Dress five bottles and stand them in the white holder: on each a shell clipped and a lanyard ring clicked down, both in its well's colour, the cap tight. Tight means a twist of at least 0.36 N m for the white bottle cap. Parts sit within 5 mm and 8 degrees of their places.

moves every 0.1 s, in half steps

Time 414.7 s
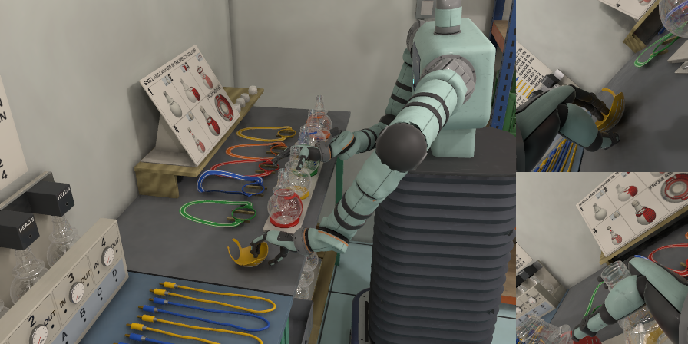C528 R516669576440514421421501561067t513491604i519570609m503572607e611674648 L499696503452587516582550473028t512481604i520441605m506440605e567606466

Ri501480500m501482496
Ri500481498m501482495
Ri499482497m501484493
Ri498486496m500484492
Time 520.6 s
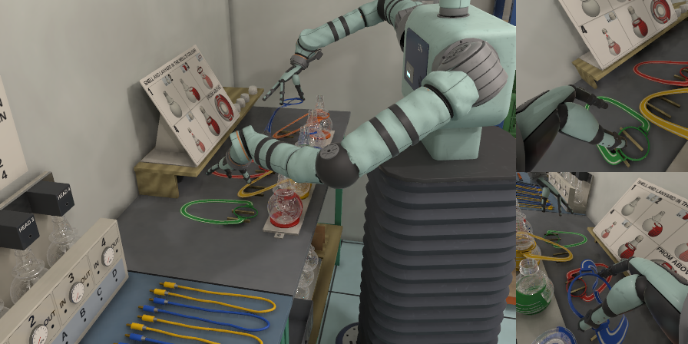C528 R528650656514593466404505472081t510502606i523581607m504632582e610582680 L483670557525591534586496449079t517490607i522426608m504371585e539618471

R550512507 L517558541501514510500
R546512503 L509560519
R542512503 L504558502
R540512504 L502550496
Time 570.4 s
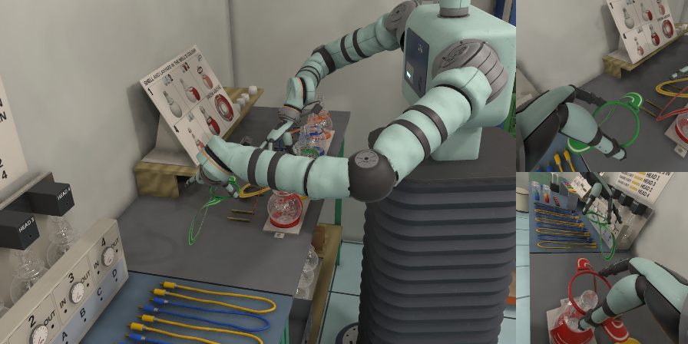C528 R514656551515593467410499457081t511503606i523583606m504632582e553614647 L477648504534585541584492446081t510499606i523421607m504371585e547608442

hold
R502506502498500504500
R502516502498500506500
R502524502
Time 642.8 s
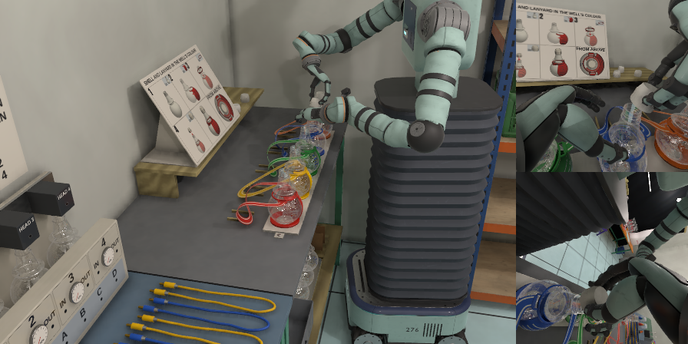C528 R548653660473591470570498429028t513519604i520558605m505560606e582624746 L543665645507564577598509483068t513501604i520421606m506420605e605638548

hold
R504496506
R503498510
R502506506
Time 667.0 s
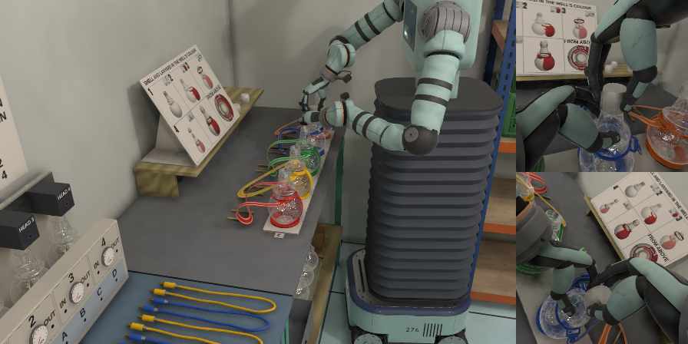C528 R544660656500600500400500492025t509519604i522554604m506561605e578628731 L544672655509564576598509481031t514481604i525439606m507437604e605645557

Lt510462483i492531487
Rt495519488i501486494m500479490 Lt499460482i494523492
Rt491499507i501493497m500483492
R500498502500500500500t491494511i501496499 L500498502500500500500
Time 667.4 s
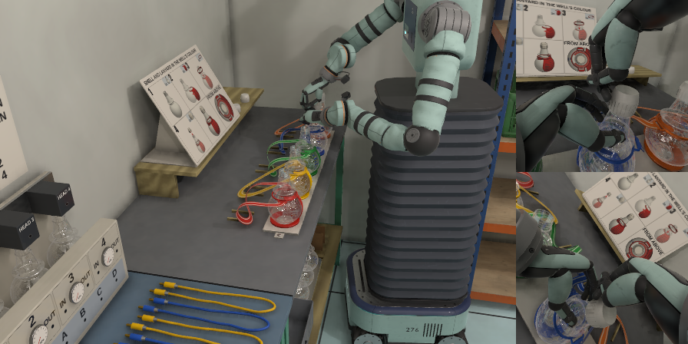C528 R544660656499600500400499498000t525561582i516535597m504547601e578629730 L544671656508563577598510482028t520485605i521444605m506444602e606646558

Rt493496506
Rt493499502
R506498500m500490494
hold
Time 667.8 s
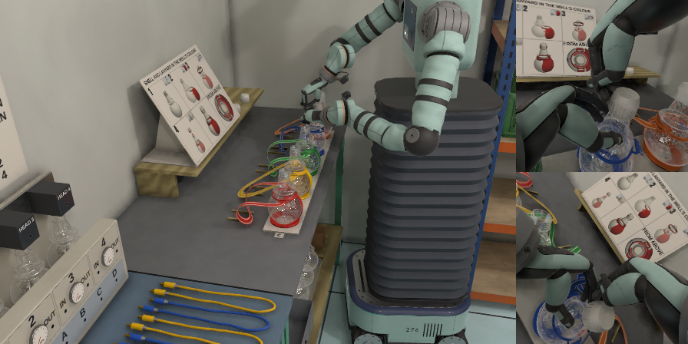C528 R543660656499600500400499498000t524560586i516536598m504542600e578629730 L545670656508563577598510482027t516484605i523445605m505444602e606645557

Ri501495497 Lt504459481
Rm500490493
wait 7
Lt505459481m499511496
hold
hold
hold
hold
hold
hold
Lt506458481i494521492
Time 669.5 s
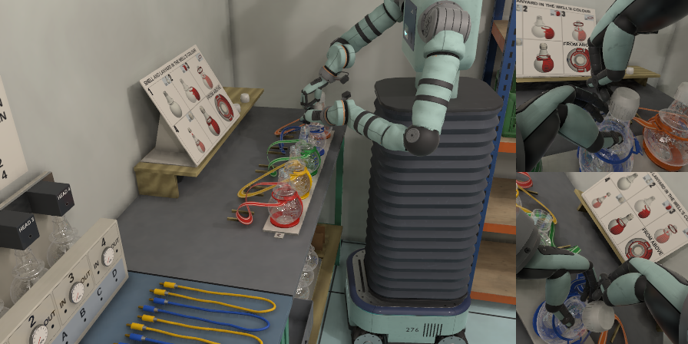C528 R543660656499600500400499498000t524560586i516536598m504542601e578629730 L545670656508563577598510482027t516484605i523445605m505444602e606645557

hold
hold
hold
hold
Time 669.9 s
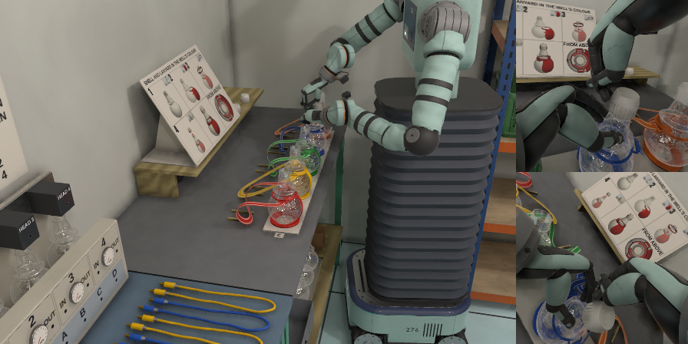C528 R543660656499600500400499498000t524560586i516536598m504542601e578629730 L545670656508563577598511482027t517484605i518445605m505444602e606645557

hold
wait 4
Lt504458481i500519492
hold
hold
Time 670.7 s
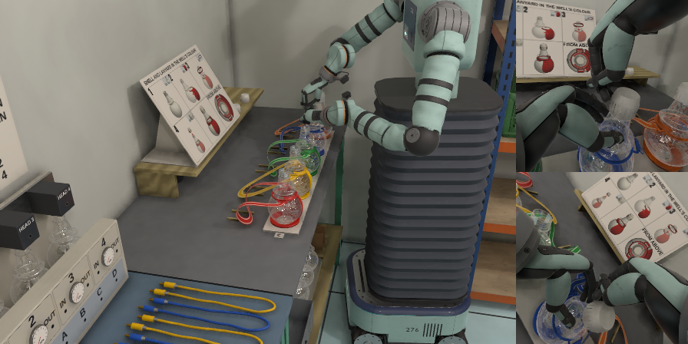C528 R543660656499600500400499498000t524560586i516536598m504542600e578629730 L545670656508563577598511482027t518484605i520445605m505445602e606646557

hold
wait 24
R504494498t493497504i501497499m500491494 Lt502461483i496517493m499509496
R502488498t492492507i501500500m500494496 Lt502467488i497513495m499506498
R500478498t491487510i502503502m500498498 Lt501471490i498512496m500505498
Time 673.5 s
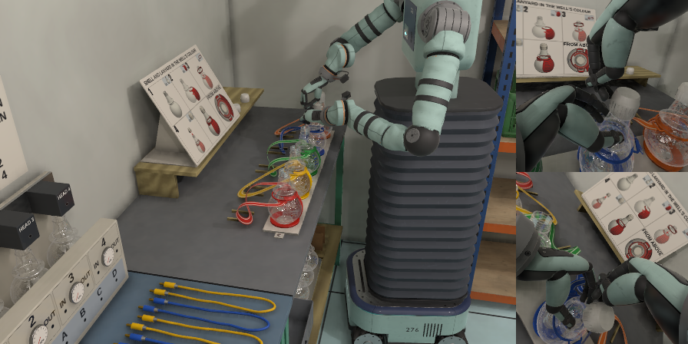C528 R543659656499600500400499498000t526559587i517537599m504541600e578629729 L545670656508563577598511482027t518484605i520444605m505444602e606646557

R500470498t489484511i501505503m501500500 Lt501475492i499511496m500503499
R504464500t489483511i501506503m501502501 Lt501478494i499511497
R506462502t489487510i501501502m500498501 Lt500481495
R504476502t489487511i501501502m500498501 Lt500483496i498512497m499504499
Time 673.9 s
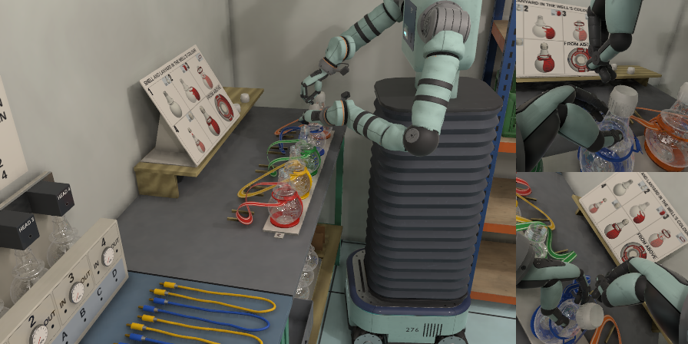C528 R543652656499600500400499498000t526556589i517538600m505542601e577627728 L544671656508563577598510482028t518482604i521442606m505442603e606646557

Rt486478515i503508505m500503504 Lt499484497
Rt486478515i503506505m501503505 Lt499485497
Rt486480514i503504504m501501504 Li499512497m500503499
R502496500500496500500t487474512i502507502m500507501 Li499511497
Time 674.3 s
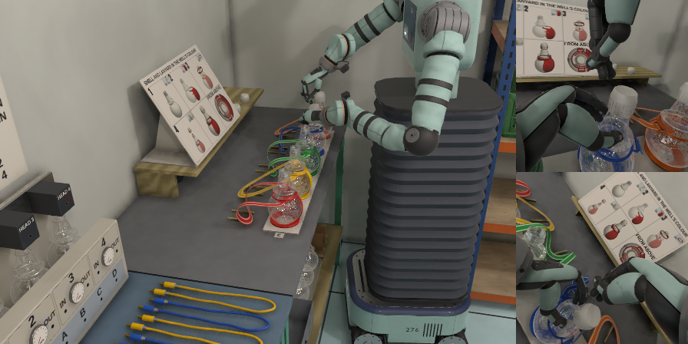C528 R543651656499600500400499498000t528554594i519542605m505543605e577627728 L544671656508563577598510482028t518483604i520442606m505442603e606646557

R504494500500474500500t487469511i501513500m500512500
R506494502500452500500t486467508i502517501m500518500 Lt500486497
R506492504500442498500t489470504i503526501m500519500
R506490504500438498500t493476501i501523500m500519500
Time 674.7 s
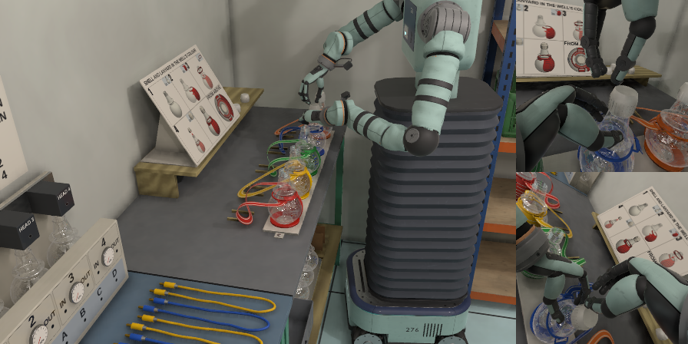C528 R544651655500600500403500474016t517526605i520553606m506556605e576623735 L544671656508563577598510482028t518483604i520442606m505442603e606646557

R506490502498438500500t497483500i500516499m500515500 Lt499486497
R506492502498440500500m500509500
R506492502500440498500
R504492502500444498500
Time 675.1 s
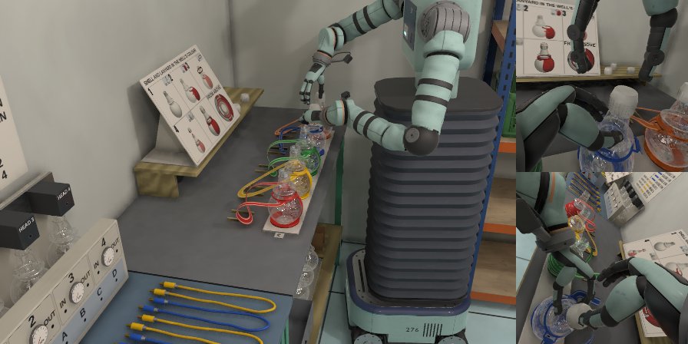C528 R545649656500600501430501429055t513506605i520573606m506573605e576617744 L544671656508563577598510482028t518483604i520442606m505442603e606646557

R502494500498464500500
hold
R502496502
hold
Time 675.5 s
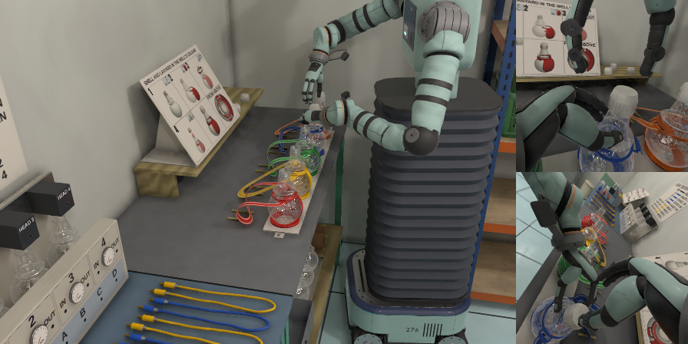C528 R545649656500600500442500419056t513505605i520573605m506574605e576615746 L544671656508563577598510482028t518483604i520442606m505442603e606646557

hold
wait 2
R502500502
hold
hold
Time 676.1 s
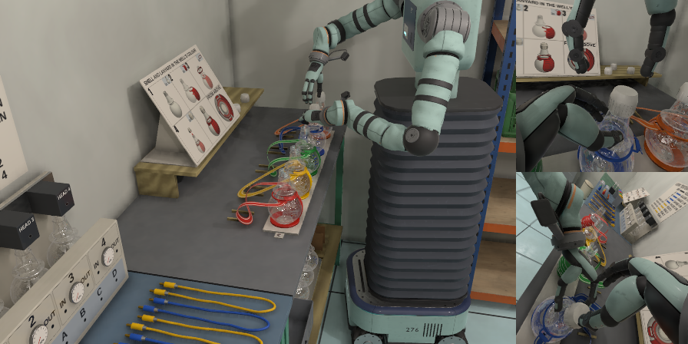C528 R545649656500600500442500419056t513505605i520573605m506574605e576616746 L544671656508563577598510482028t518483604i520442606m505442603e606646557

hold
L502498500
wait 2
L502498502
L502498500
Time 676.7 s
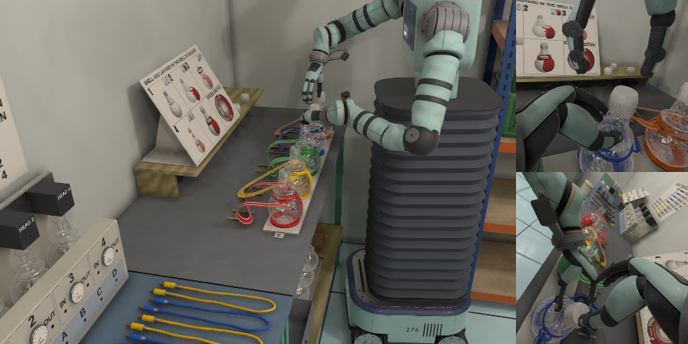C528 R545649656500600500442500419056t513505605i520573605m506574605e576616746 L544670656508563577598510482028t518483604i520442606m505443603e606646557

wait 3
Lt499490498i499507498m500502499
Lt500497500i500502500m500501500
Lt500501500i500499500m500499500
Lt500501500i500499500m500498500
Lt500502500i500498500m500497501
Lt500502500i500498500m500497501
Lt499506500i500492500m500493501
